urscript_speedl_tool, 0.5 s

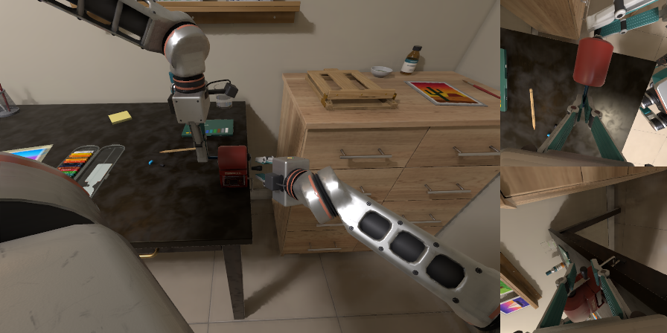R 33 403 458, -37 47 80, 2 86 -50, 35. L -126 350 456, 0 100 0, 3 0 -100, 6. Camera 447, 0 65 76, 100 0 0

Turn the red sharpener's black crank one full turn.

speedl(in_tool([0.000, -0.001, 0.007, 0.00, 0.00, 0.00]), a=5) # right
rq_move(192) # right
speedl(in_tool([0.004, 0.000, 0.000, 0.00, 0.00, 0.00]), a=5) # left
rq_move(255) # left
